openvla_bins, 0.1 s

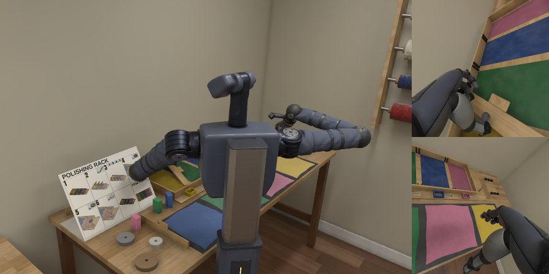R 378 21 1896, -4 93 38, -14 -38 91, 96, tips 15 -12 123, 21 106 124, 4 106 125, -13 107 122, -28 104 102. L -165 143 2109, -6 88 46, -9 46 -88, 37, tips 15 -11 113, 16 -82 114, 6 -43 74, -10 -41 66, -21 -39 59. Base. Camera 1009, 4 -93 -38

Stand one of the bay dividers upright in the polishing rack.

128 128 128 128 128 128 255 128 128 128 128 128 128 128 128 128 128 128 128 128 128 128 130 127 127 130 115 122 98 128 128 128 128 128 128 128 128 128 128 128 128 128 128 128 128 128 128
